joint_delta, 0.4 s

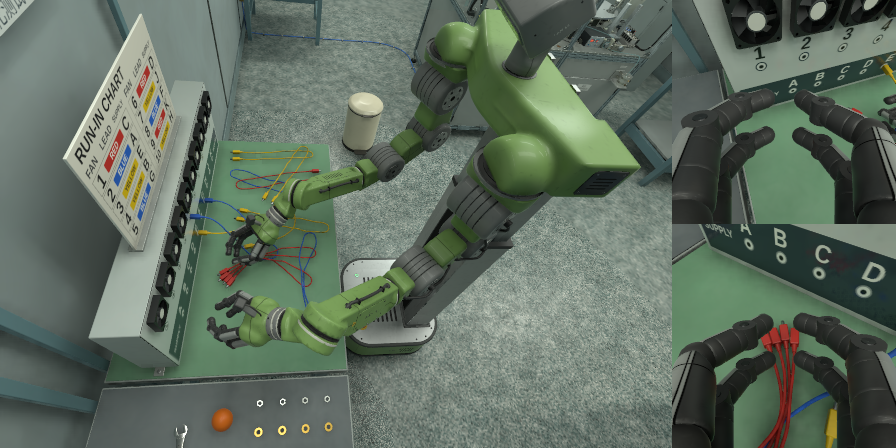R joints -28 -13 67 46 21 -50 94, 628 125 76, 69 47 -55, 57 -82 0, 15, tips 18 -16 146, 18 16 146, -18 16 146, -18 -16 146. L joints 33 -18 88 47 71 -94 72, 619 348 217, 78 -28 -56, -34 -94 0, 15, tips 18 16 146, 18 -16 147, -18 -16 147, -18 16 146. Torso joints 699. Base. Camera 473 593 941, -13 -55 -82, -99 7 11

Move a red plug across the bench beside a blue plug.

R518561462428521556438501t500499500i500500500m500500500r500500500 L500507481522502490512501t500500501i500500500m500500500r500500500 T499 B500500500
